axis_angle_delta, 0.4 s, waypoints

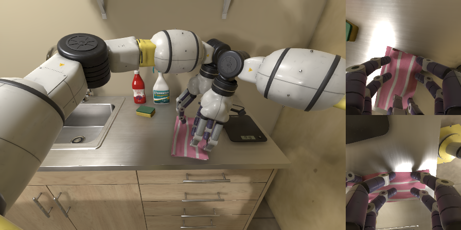R 700 121 942, -5 23 -97, -98 -21 0, 45, tips 29 -36 235, 29 35 235, -29 35 234, -29 -35 234. L 847 197 948, -2 22 -97, 51 -84 -20, 76, tips 30 51 234, 29 -51 234, -29 -51 235, -29 52 235. Camera 154 33 1408, 79 31 -54, 37 -93 0

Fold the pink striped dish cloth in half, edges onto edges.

right position: -0.1 0.2 -0.2; rotation: 0.82 0.52 0.24 0.4; gripper: 4.6; thumb: 0.0 -0.1 0.0; index: 0.0 0.1 0.0; middle: 0.0 0.0 0.0; ring: 0.0 0.0 0.0
left position: 0.2 0.0 -0.2; rotation: 0.30 0.10 -0.95 1.6; gripper: 7.7; thumb: 0.0 0.0 0.0; index: 0.0 0.0 0.0; middle: 0.0 0.0 0.0; ring: 0.0 0.0 0.0
